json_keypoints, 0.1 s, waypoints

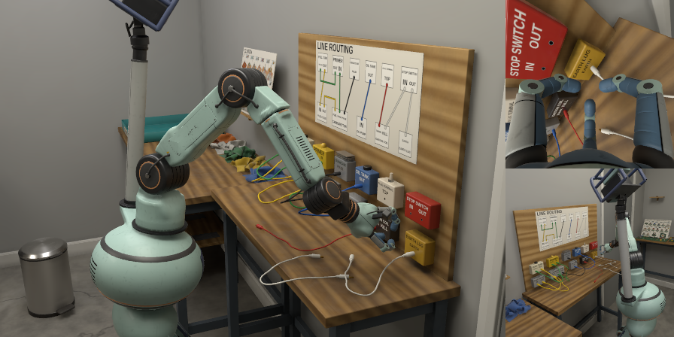R 498 -402 110, 82 -1 -58, -58 0 -82, 30, tips 0 -23 133, 20 12 133, -20 12 132. Base. Camera -290 -1508 714, 33 90 -29, 94 -35 -2
{"arm": {"points": [400.3, -401.0, 179.3, 512.9, -401.9, 130.8, 483.9, -401.8, 89.6], "thumb": [0.0, -23.0, 132.8], "index": [20.4, 11.9, 133.1], "middle": [-19.8, 11.8, 132.4]}, "base": [0.0, 0.0, 0.000]}

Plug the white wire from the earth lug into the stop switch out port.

{"arm": {"points": [398.5, -402.0, 179.8, 509.3, -399.9, 128.0, 481.6, -400.5, 90.1], "thumb": [0.0, -21.0, 131.8], "index": [17.4, 9.9, 131.1], "middle": [-17.8, 9.8, 131.4]}, "base": [-0.1, -0.2, 0.000]}
